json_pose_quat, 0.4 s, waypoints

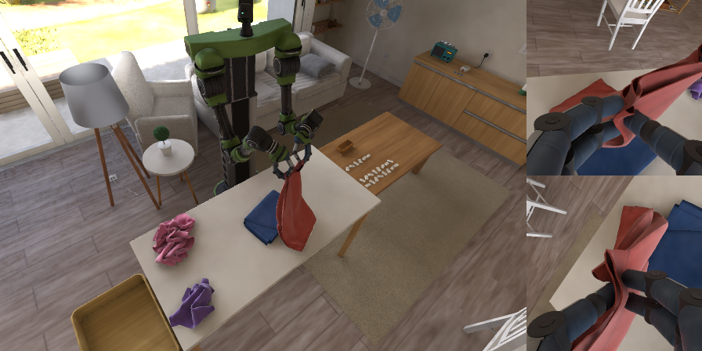R 616 -123 1184, 40 22 -89, -53 -74 -42, 0, tips 0 -2 144, 12 15 145, -12 14 146. L 560 12 1160, 70 -36 -61, -24 -93 27, 0, tips 0 16 143, 12 0 145, -12 1 145. Base. Camera 1282 -689 2140, -56 36 -75, 50 87 5
{"right": {"position": [0.616, -0.123, 1.184], "rotation": [0.173, -0.919, 0.319, -0.156], "gripper": 0.000, "thumb": [0.000, -0.002, 0.144], "index": [0.012, 0.015, 0.145], "middle": [-0.012, 0.014, 0.146]}, "left": {"position": [0.560, 0.012, 1.160], "rotation": [0.177, 0.896, -0.056, 0.404], "gripper": 0.000, "thumb": [0.000, 0.016, 0.143], "index": [0.012, 0.000, 0.145], "middle": [-0.012, 0.001, 0.145]}, "base": [0.000, 0.000, 0.000]}

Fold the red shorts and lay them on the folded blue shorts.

{"right": {"position": [0.580, -0.139, 1.165], "rotation": [0.177, -0.916, 0.321, -0.161], "thumb": [0.000, 0.025, 0.124], "index": [0.012, -0.009, 0.134], "middle": [-0.012, -0.010, 0.134]}, "left": {"position": [0.524, -0.002, 1.141], "rotation": [0.176, 0.896, -0.056, 0.403], "thumb": [0.000, -0.013, 0.127], "index": [0.012, 0.021, 0.132], "middle": [-0.012, 0.025, 0.130]}, "base": [0.000, 0.000, -0.001]}
